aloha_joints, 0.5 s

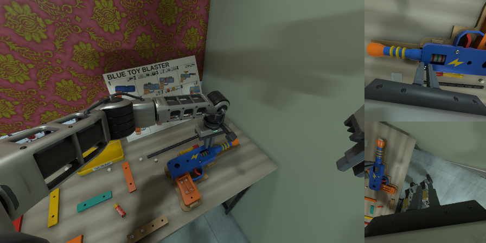R joints -19 126 23 130 -63 69 -117, 321 -269 287, 0 0 -100, -26 -97 0, 15. L joints 68 3 -86 60 -111 82 90, 494 -11 55, 0 0 -100, -54 84 0, 8. Torso joints 470. Base. Head 12 45. Camera 119 17 546, 69 15 -71, 21 -98 0
[1.184, 0.056, -1.497, 1.047, -1.930, 1.424, 1.575, 0.07, -0.327, 2.195, 0.399, 2.264, -1.096, 1.212, -2.043, 0.14, 0.470, 0.000, 0.000, 0.000, 0.211, 0.785]

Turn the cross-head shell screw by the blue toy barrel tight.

[1.230, 0.051, -1.579, 1.037, -1.852, 1.380, 0.534, 0.06, -0.328, 2.195, 0.399, 2.262, -1.096, 1.213, -2.046, 0.14, 0.470, 0.000, 0.000, 0.000, 0.211, 0.785]
